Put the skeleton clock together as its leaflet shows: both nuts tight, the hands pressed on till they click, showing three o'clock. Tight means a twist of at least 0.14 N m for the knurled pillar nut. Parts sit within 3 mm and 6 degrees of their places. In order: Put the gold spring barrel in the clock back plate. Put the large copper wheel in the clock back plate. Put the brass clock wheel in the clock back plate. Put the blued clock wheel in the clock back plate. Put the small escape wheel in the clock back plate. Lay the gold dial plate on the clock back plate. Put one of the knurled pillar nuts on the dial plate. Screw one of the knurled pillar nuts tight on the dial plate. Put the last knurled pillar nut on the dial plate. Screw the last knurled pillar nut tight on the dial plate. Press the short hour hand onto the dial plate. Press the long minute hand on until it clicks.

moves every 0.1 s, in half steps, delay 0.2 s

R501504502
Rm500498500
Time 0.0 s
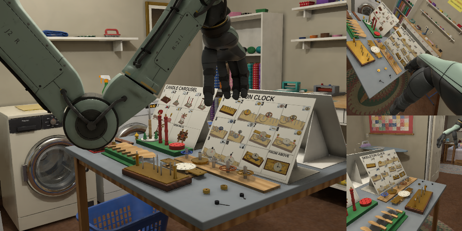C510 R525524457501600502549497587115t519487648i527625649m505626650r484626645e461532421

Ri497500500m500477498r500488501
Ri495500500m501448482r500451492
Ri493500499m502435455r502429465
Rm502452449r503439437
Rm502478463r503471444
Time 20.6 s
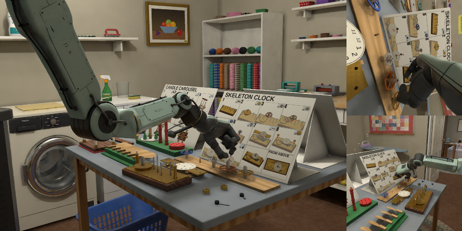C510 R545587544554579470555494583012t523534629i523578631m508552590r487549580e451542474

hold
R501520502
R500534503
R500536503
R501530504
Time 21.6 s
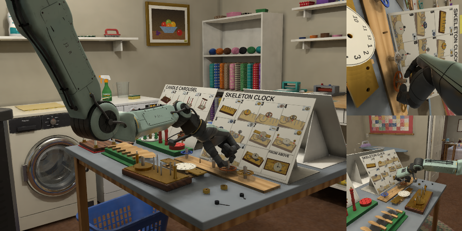C510 R544595544554579470555494583012t523534629i523578631m508552590r487549580e451541475

hold
Rt500503500i501496500
Rt500505500i501495500
Ri501495500
Ri500495500
Ri500495500
Rt499501500i500495500
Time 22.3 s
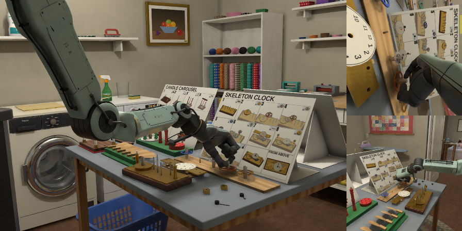C510 R544595544554579470555494583006t523538629i524574631m508552590r487549580e451541475

Rt500502500i501495500
Rt500504500i501495500
Rt500500499i500499499
Rt500503498i500497498m500500499r500500498
Rt501506497i501494496m500499496r500500496
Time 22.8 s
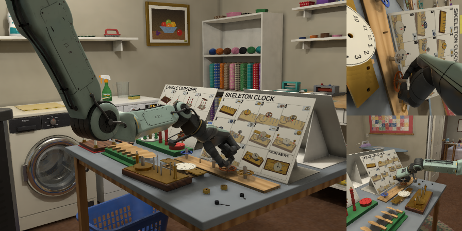C510 R544595544554579470555494583001t522540629i525568631m508552590r487549580e451541475

Rt501509496i501492496
Rm500500496r500500496
Rt501509496i502492496m500500496r500500497
R502504503m500500496r500500497
R502502503t501508497m500500496r500501497
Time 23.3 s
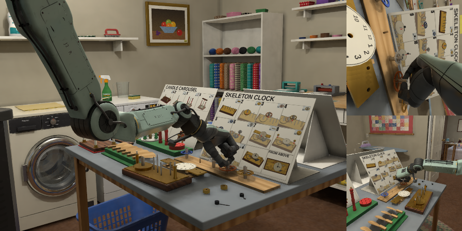C510 R544595544554579470555494583000t522541628i525567630m508552586r487549576e451541475

R502498503m500500496r500501497
R501494504
R502492503m500500496r500501497
R502490503
R501486502
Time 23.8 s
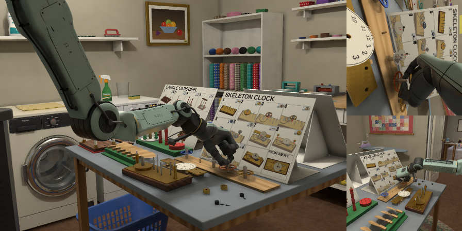C510 R544594544554579470555494583000t522542628i526567630m508552579r487550571e451541475

R501480502m500502499r500501498
R502484503
Rt502509496i501492496m500502499
hold
hold
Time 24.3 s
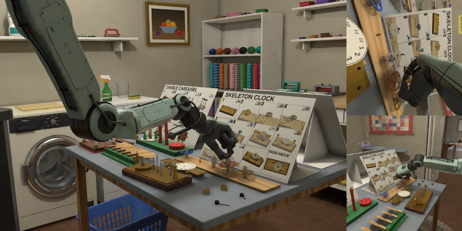C510 R544588544554579470555494583000t522542628i526566630m508554576r486551568e450542474

hold
R501508504
R500512503
R501514504
R501514504
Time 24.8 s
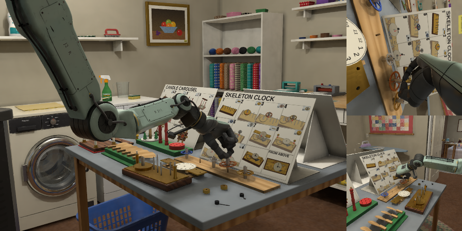C510 R544588544554579470555494583000t522542629i526566630m508554576r486551567e450542474

R501514504
R502514503
R502512503t501506497i500495498
R502510503t501504498i499497499
hold
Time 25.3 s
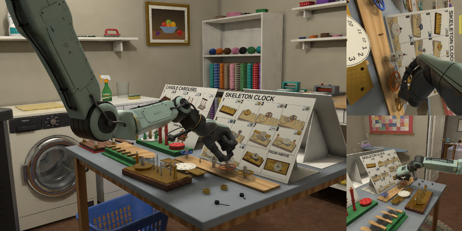C510 R544591544554579470555494583000t522542629i526566630m508554576r486551567e450542474

Rm500500501
R502506503r500500501
hold
Rt500503499
Rt500501500i500499500r500500499
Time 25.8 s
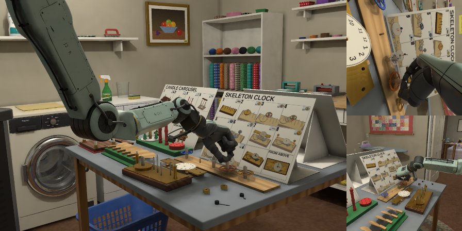C510 R544591544554579470555494583000t523543628i525566631m508554576r486551568e450542475

Rt500499500i500501500r500500499
hold
Rt500498500i500502500
Rt500498500
Rt500496500i499503500
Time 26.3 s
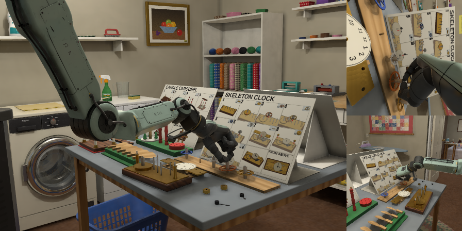C510 R544591544554579470555494583000t523542629i525566631m508554576r486551567e450542475

Rt500494500i499508500m500499503r500499504
Rt500492500i499510500m500499507r500497507
Rt500495500m500500507r500497508
Rt500499500m500500507r500499507
Rm500499506r500500505
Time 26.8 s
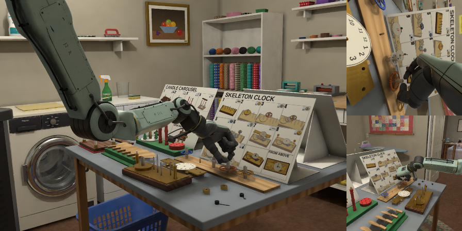C510 R544591544554579470555494583009t523536629i524574631m508553579r487550571e450542474

Rm500499505r500500504
hold
hold
Rm500500501
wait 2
R504514505
R504524505
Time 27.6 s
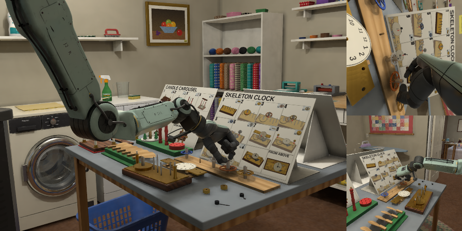C510 R544591544554579470555494583012t523535629i524578631m508553589r487548580e450542475

R502524503
R502518503
hold
hold
hold
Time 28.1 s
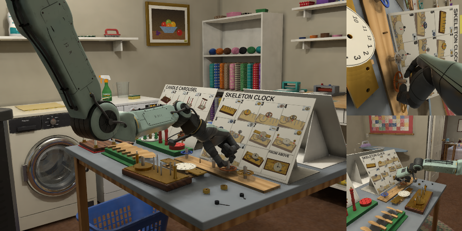C510 R544595545554579470555494583012t523535629i524578631m508552590r487548580e451541475

Rt499503500i500496499
Rt499505500i500494499
Rt500504500
Rt500503500i500495500
Ri500496500
Ri500496500
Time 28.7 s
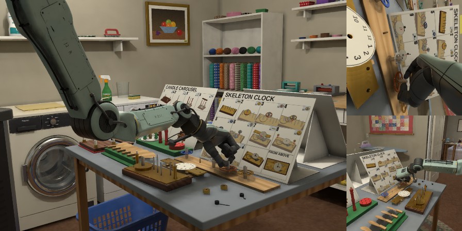C510 R544595545554579470555494583005t522538629i524573630m508552590r487548580e451541475

Rt500502500i500495500
Rt500504500
Rt501500500i500499500
Rt501503498i501498498m500500499r500500499
Rt501506496i501494496m500499496r500500496
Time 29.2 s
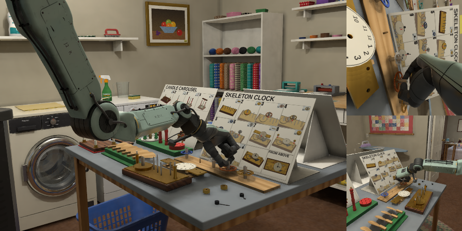C510 R544595545554579470555494583001t522540629i524568631m508552590r487548580e451541475

Rt501509496i502492496
Rt500507497m500500496r500500496
Rt500508497i501492497m500500496r500500497
Rt501508497m500500496r500500497
R502502503i501492496m500500496r500501497
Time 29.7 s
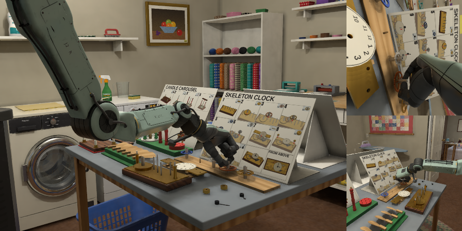C510 R544595545554579470555494583000t522542628i525567630m508552586r487548576e451541475

R502498503m500500496r500501497
R501496502
R502492503m500500496r500501497
R502490503
R502486503
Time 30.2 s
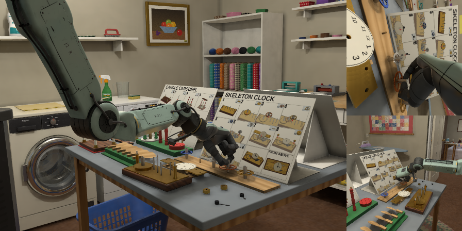C510 R544594545554579470555494583000t522542628i525567630m508552579r487549571e451541475

R502482503m500502499r500501498
R502486503
R502496503
hold
hold
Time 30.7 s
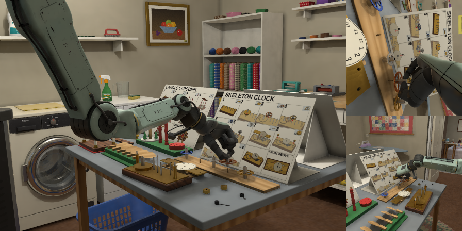C510 R544588544554579470555494583000t522542628i525567630m508554576r486551568e450542474

hold
R501492504
R494476505
R471470502
R447470501500498500500
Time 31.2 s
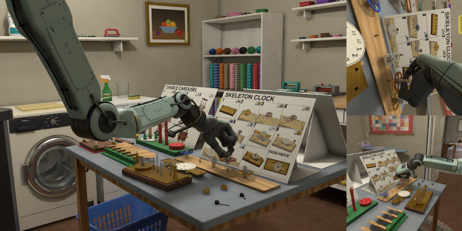C510 R544586545554579470555494583000t522542628i525567630m508554576r487551567e450542475

R423472503502496499500
R404476502
R399480502500498500500
R400482503501496502500
R399484502501496502500
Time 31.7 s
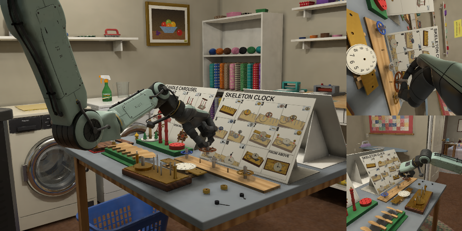C510 R524577545555579473553492584000t522542628i525567630m508554576r487551567e441545468

R396486501501496502500
R398488500
R399494499498498501500
R409506501500498500500
R424518502501498502500
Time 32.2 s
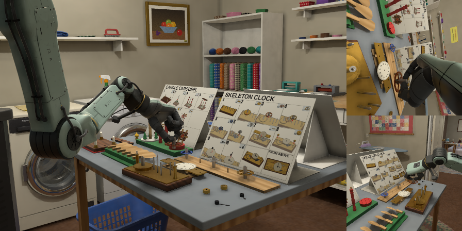C510 R495572545556579477549490586000t522542628i525567630m508554576r487551567e431548459

R453526502
R481530502
R497526502
R500518503
R500510503
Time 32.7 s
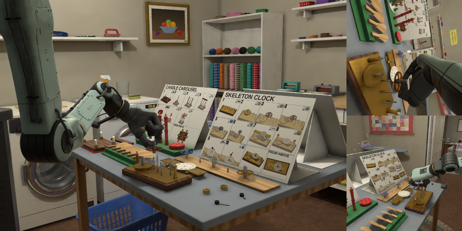C510 R481577545556580478548490587000t522542628i525567630m508554576r487551567e427549454

hold
hold
hold
R501506504
R498508507
R498510507
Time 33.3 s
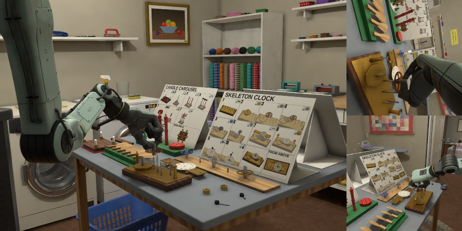C510 R481578545556580478548490587000t522542628i525567630m508554576r487551567e427549454

R500510503
hold
hold
hold
hold
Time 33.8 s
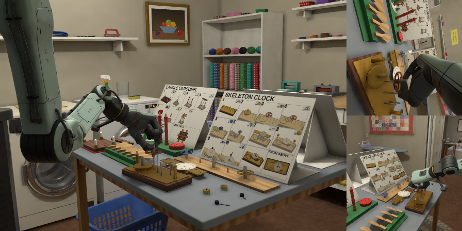C510 R480579546556580478548490587000t522542628i525567630m508554576r487551567e427549454

R501506504
R501508504
R500510503
R501510502
R501512502
R502514503
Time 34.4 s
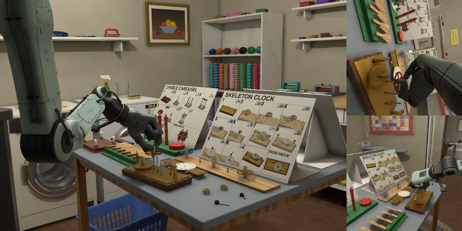C510 R480580546556580478548490587000t522542628i525567630m508554576r487551567e427549454

R501510504
hold
hold
hold
hold
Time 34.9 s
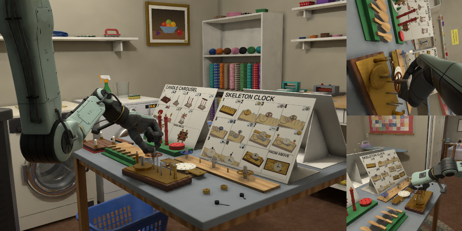C510 R480582546556580478548490587000t522542628i525567630m508554576r487551567e427549454

R501512502
R501520502
R498526501
R498528501
R500524500
R501520502
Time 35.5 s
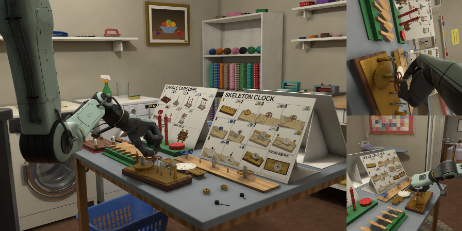C510 R480585546556580478548490587000t522542628i525567630m508554576r487551567e427549453

R500520503
R500522503
R502520503
R502516503
hold
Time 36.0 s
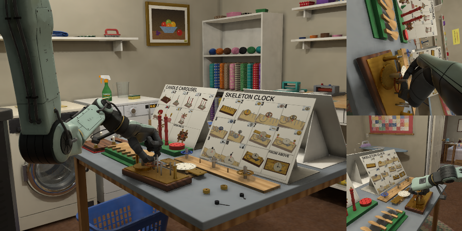C510 R480590546556580478548490587000t522542628i525567630m508554576r487551567e426549453

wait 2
Rt501504499i501496498
Rt500501500i500499500
Rt500499500i500501500
hold
Rt500499499i500501499
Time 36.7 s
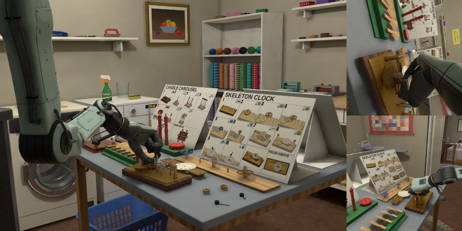C510 R480591546556580478548490587001t522541628i525567631m508554576r487551567e426549453

Rt500499500i500501500
Rt500495501i499505500m500500501r500500501
Rt501491501i499511500m500499506r500498506
Ri499509500m500498509r500497508
Rt500497500i499505500m500498509r500497508
Rt500502500m500500507r500499506
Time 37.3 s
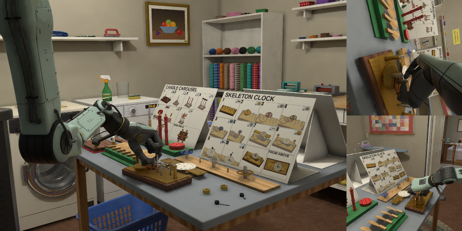C510 R480591546556580478548490587012t522534629i524576630m508553580r487550571e426549453

Rr500500504
Rm500501503r500501503
hold
R501498502
R502484503
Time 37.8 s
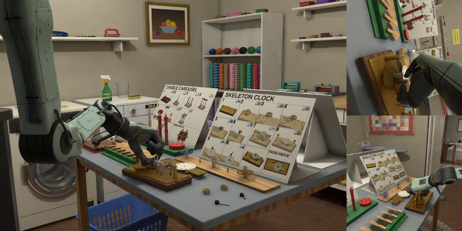C510 R480591546556580478548490587013t522534629i523578630m508553589r487548579e426549453

R504466502
R506450501
R526444497
R559448491497502500500
R586460485497504500500
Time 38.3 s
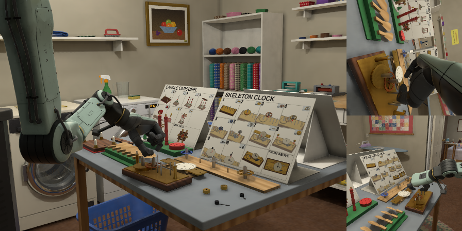C510 R481581546556580478548490587012t522534629i523578630m508553589r487549580e427549453

R602476483
R606492482499504498500
R604500483
R603502484499502498500
R604504483497504500500
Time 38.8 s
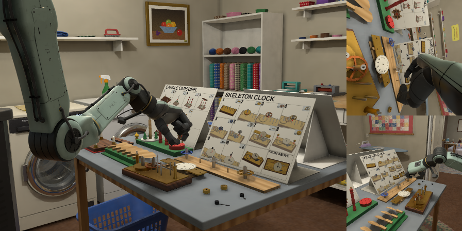C510 R506573540555580475551492586012t522534629i523578630m508553589r487549580e431549457

R606506482
R605506480499504498500
R602510480
R599518483499502498500
R594532486499502498500
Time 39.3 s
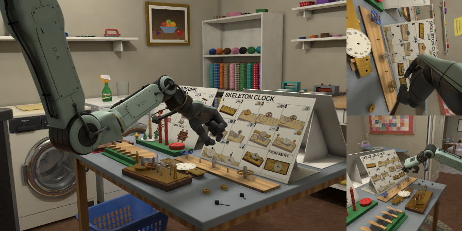C510 R535573533554579472554493584012t522534629i523578630m508553589r487549580e441547463

R587546490499502498500
R563554493
R532552498
R510544500502500499500
R501532502
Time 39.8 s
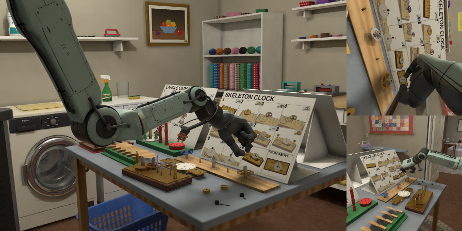C510 R556582528553579470555495583012t522534629i523578630m508553589r487549580e452543468

R500522503
hold
hold
hold
R501518504
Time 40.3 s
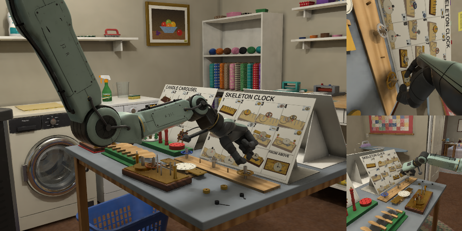C510 R556587528554579470555494583012t522534629i523578630m508553589r487549580e452543467

R501532504
R501534504
R501530504
R502522503
R502516503
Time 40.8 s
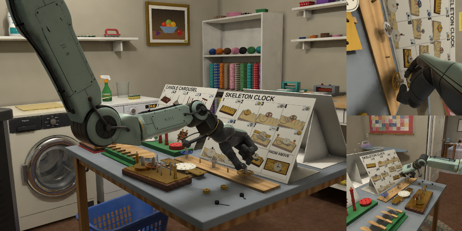C510 R556592528554579470555494583012t522534629i523578630m508553589r487549580e452543468

R502510503
hold
hold
Rt500503500i500497500
Rt500504500i501495500
hold
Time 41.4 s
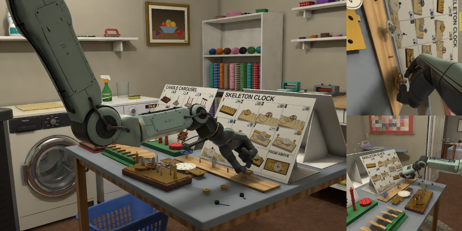C510 R556595528554579470555494583012t522534629i523578630m508553589r487549580e453543468

Rt500503500i501495500
Ri500495500
Ri500495500
Rt500502500i501495500
Rt500503500i501495500
